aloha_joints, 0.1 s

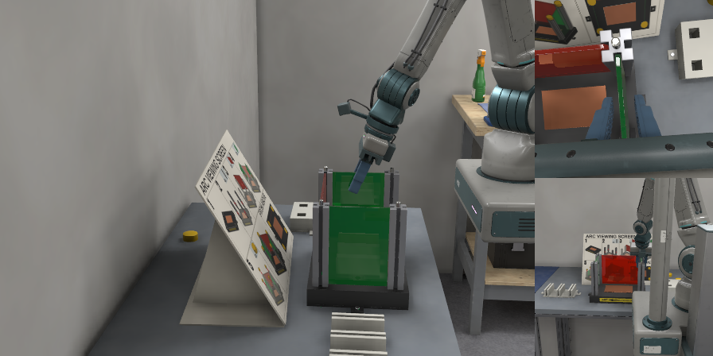R joints -48 16 -18 135 -33 13 64, 436 172 166, 37 -1 -93, -4 -100 0, 25. Torso joints 613. Base. Camera 495 1586 619, 9 -95 -30, -100 -9 -2
[-0.829, 0.280, -0.319, 2.365, -0.574, 0.218, 1.116, 0.23, 0.613, 0.000, 0.000, 0.000]

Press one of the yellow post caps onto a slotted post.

[-0.819, 0.264, -0.307, 2.362, -0.565, 0.236, 1.104, 0.23, 0.613, 0.000, 0.000, 0.000]
